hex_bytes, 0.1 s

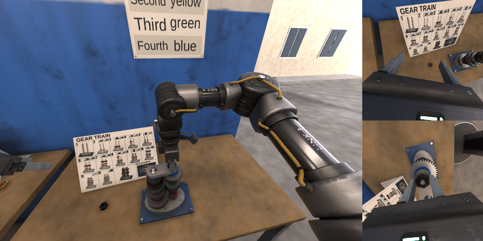R -39 399 339, 0 100 1, 17 1 -99, 36. L -493 332 284, 15 77 63, 97 0 -22, 88. Base. Head -11 30. Camera 1448, 0 50 87, 100 0 0

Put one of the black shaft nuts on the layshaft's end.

800800800802805A67DE5800800800800800800325800800800800800
